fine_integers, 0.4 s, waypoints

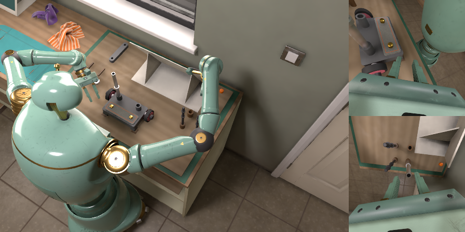R 553 -358 1069, -1 1 -100, 94 35 0, 40. L 345 147 909, -38 -66 -65, -87 50 0, 30. Base. Camera -167 -631 2248, 41 25 -88, 52 -85 0
55296,-35755,106920,-17815,-25746,-69,4040,34463,14730,90947,11663,-20229,5468,2994,0,0,0

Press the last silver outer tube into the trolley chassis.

55711,-36909,106820,-18010,-25703,68,4040,34472,14721,90951,11660,-20228,5463,3049,0,-5,0
